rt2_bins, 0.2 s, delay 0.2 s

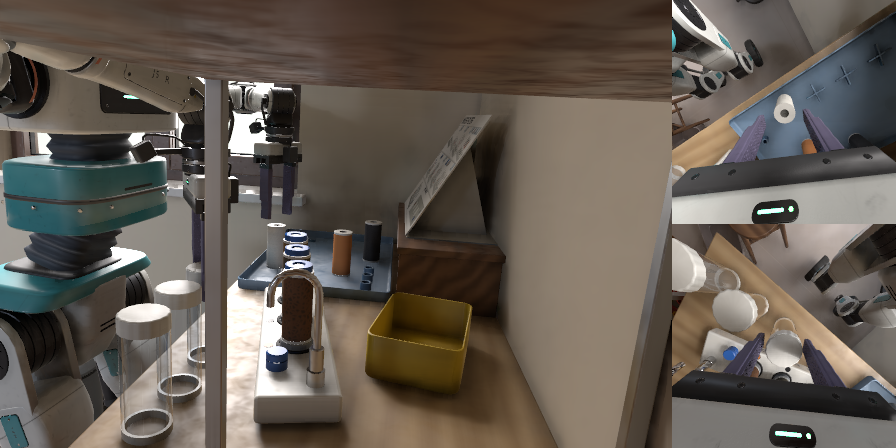R 359 -161 125, 0 0 -100, -61 79 0, 72. L 292 316 143, 0 -1 -100, 30 95 -1, 70. Base. Camera 707 -806 381, -23 95 -21, 97 24 5

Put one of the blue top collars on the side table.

0 129 129 152 128 128 128 112 128 128 128 128 128 128 116 128 128 128
